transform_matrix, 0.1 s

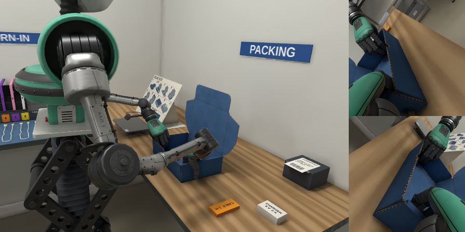R 396 -164 30, 22 6 -97, -4 100 5, 32, tips 15 24 125, 21 70 126, 4 70 125, -13 70 122, -27 72 109. L 359 109 22, 23 -4 -97, -5 100 -5, 3, tips 14 -40 122, 20 -57 125, 3 -58 124, -12 -60 120, -28 -59 109. Base. Camera -31 -903 524, 40 87 -30, 91 -41 4
right matrix: -0.974 -0.036 0.222 0.396 -0.023 0.998 0.061 -0.164 -0.224 0.055 -0.973 0.030; gripper: 0.032; thumb: 0.015 0.024 0.125; index: 0.021 0.070 0.126; middle: 0.004 0.070 0.125; ring: -0.013 0.070 0.122; little: -0.027 0.072 0.109
left matrix: -0.972 -0.047 0.230 0.359 -0.058 0.997 -0.042 0.109 -0.228 -0.054 -0.972 0.022; gripper: 0.003; thumb: 0.014 -0.040 0.122; index: 0.020 -0.057 0.125; middle: 0.003 -0.058 0.124; ring: -0.012 -0.060 0.120; little: -0.028 -0.059 0.109
base: 0.000 0.000 0.000

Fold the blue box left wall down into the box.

right matrix: -0.976 -0.027 0.215 0.398 -0.015 0.998 0.056 -0.157 -0.216 0.052 -0.975 0.076; ring: -0.013 0.071 0.122
left matrix: -0.972 -0.051 0.230 0.359 -0.062 0.997 -0.042 0.109 -0.227 -0.055 -0.972 0.021; gripper: 0.000; thumb: 0.022 -0.067 0.108; index: 0.020 -0.039 0.116; middle: 0.005 -0.048 0.119; ring: -0.012 -0.059 0.120; little: -0.028 -0.055 0.108
